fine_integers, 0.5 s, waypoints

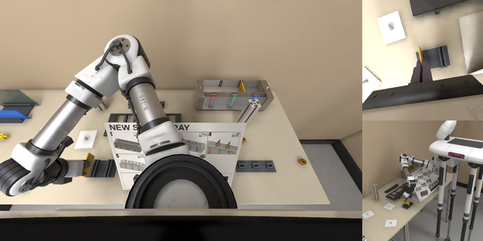R 383 363 80, 36 1 -93, 0 -100 -1, 3. Base. Head 0 57. Camera 240 0 614, 54 0 -84, 0 -100 0
38279,36274,8033,-30759,70,-5682,282,0,0,0,4,10009

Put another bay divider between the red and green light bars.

50225,34099,16175,-30827,77,-5449,0,4,-1,0,10,10000
